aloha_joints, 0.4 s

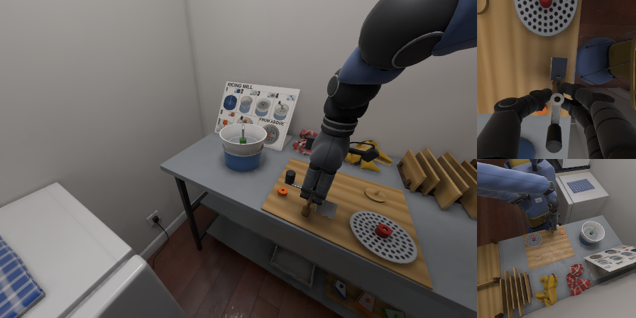R joints 147 31 -117 137 -59 36 31, 484 -97 108, 0 0 -100, -96 29 0, 9, tips 0 -18 176, 15 14 178, -15 13 178. Torso joints 456. Base. Head 15 35. Camera 139 19 429, 79 21 -58, 26 -97 0
[2.557, 0.548, -2.037, 2.384, -1.026, 0.631, 0.542, 0.06, 0.000, -0.018, 0.176, 0.015, 0.014, 0.178, -0.015, 0.013, 0.178, 0.456, 0.000, 0.000, 0.000, 0.263, 0.612]

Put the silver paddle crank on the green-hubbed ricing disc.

[2.586, 0.553, -2.022, 2.359, -1.045, 0.684, 0.520, 0.00, 0.000, -0.001, 0.169, 0.015, 0.000, 0.172, -0.015, 0.000, 0.172, 0.455, 0.000, 0.000, 0.000, 0.263, 0.612]
